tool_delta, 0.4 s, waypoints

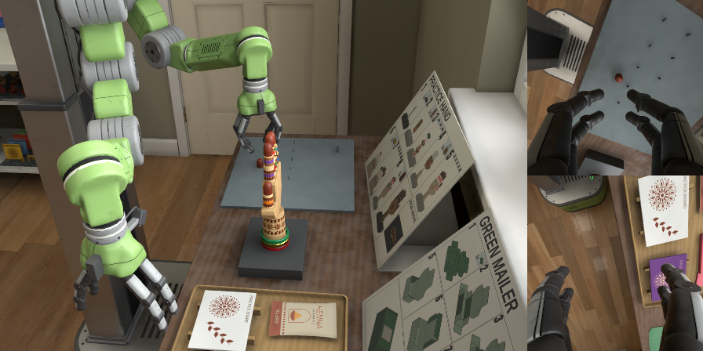R -251 636 639, 0 100 1, 94 1 -33, 126, tips 18 -74 147, 18 74 147, -18 74 147, -18 -74 147. L -44 675 1233, 0 100 -1, 96 0 28, 31, tips 19 24 146, 18 -23 146, -18 -24 146, -18 24 146. Base. Camera 771, -2 53 85, 100 5 0

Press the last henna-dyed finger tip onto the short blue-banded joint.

R500500500i500500500m500500500 L545506535499500495501t500500500i500500500m500500500r500500500
